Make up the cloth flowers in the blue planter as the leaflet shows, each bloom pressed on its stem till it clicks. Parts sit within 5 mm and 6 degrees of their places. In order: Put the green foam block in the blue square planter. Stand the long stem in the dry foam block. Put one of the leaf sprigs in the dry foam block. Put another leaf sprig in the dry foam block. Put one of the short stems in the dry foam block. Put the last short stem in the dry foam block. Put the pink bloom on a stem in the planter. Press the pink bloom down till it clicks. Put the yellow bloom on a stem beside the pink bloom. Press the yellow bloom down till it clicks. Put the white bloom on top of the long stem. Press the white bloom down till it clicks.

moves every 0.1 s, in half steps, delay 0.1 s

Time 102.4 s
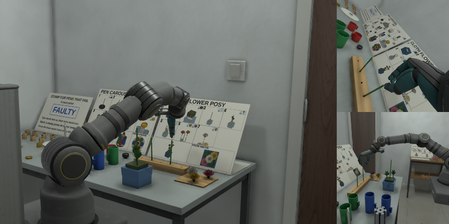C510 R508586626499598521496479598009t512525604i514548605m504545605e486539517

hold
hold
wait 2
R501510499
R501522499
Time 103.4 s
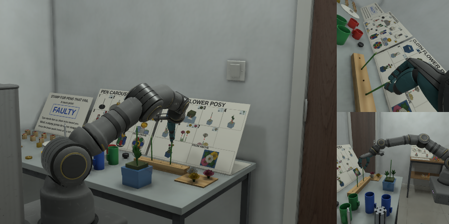C510 R508592626499598521496479598009t512525604i514548605m504545605e487541517

R500522494
hold
hold
hold
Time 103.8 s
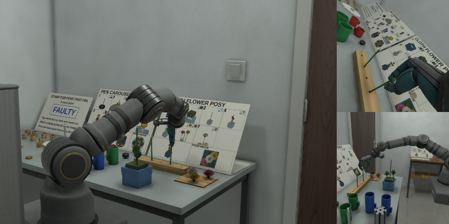C510 R507595625499598521496479598009t512525604i514548605m504545605e487541517

hold
Rt500501501
Rt500504499
Rt500505499
Rt501506499
hold
Rt501504499
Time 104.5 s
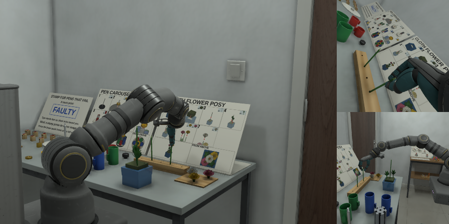C510 R507595625499598521496479598004t513530604i514548605m504545605e487541517

Rt501504499
Rt501504499
hold
Rt500503499
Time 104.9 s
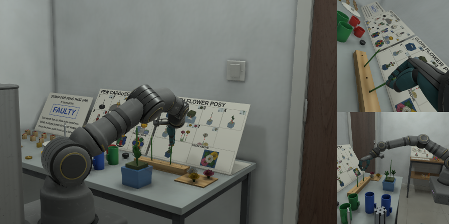C510 R507595625499598521496479598001t514534603i514548605m504546605e487541517

hold
Rm500499500
hold
Rm500498500
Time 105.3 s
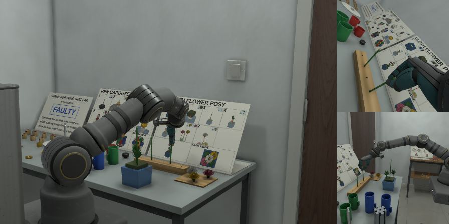C510 R507595625499598521496479598000t514535603i514548606m504546605e487541517

R500496500
R500486500
R500472500
R501456499
